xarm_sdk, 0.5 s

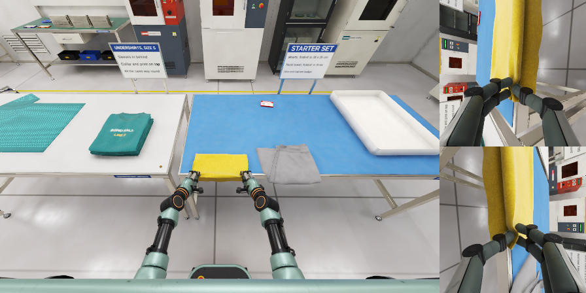R 557 -123 27, 83 25 -51, 52 0 85, 0, tips 0 -6 142, 12 12 147, -12 10 146. L 556 119 28, 82 -27 -50, -52 0 -85, 0, tips 0 7 143, 12 -8 145, -12 -10 146. Base. Head 0 50. Camera 129 0 781, 64 0 -77, 0 -100 0
right.set_servo_cartesian([556.6, -122.9, 26.8, 120.8, -7.4, 102.4])
right.set_gripper_position(1)
right.move_thumb(0.0, -6.2, 142.3)
right.move_index(11.5, 11.9, 147.0)
right.move_middle(-11.5, 10.3, 146.4)
left.set_servo_cartesian([555.8, 119.0, 27.6, -120.5, -8.4, -103.6])
left.set_gripper_position(0)
left.move_thumb(0.0, 6.8, 142.9)
left.move_index(11.5, -7.9, 145.0)
left.move_middle(-11.5, -10.4, 146.3)
base.move(0.0, 0.0, 0.0)
head.move(0.1, 50.1)

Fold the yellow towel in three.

right.set_servo_cartesian([549.8, -123.1, 29.1, 119.2, -7.0, 102.5])
right.set_gripper_position(156)
right.move_thumb(0.0, -21.4, 145.8)
right.move_index(11.5, 19.2, 146.1)
right.move_middle(-11.5, 19.4, 146.4)
left.set_servo_cartesian([550.3, 119.2, 29.4, -118.9, -8.0, -103.8])
left.set_gripper_position(156)
left.move_thumb(0.0, 21.5, 145.9)
left.move_index(11.5, -19.4, 147.0)
left.move_middle(-11.5, -19.1, 147.1)
base.move(0.2, 0.0, 0.0)
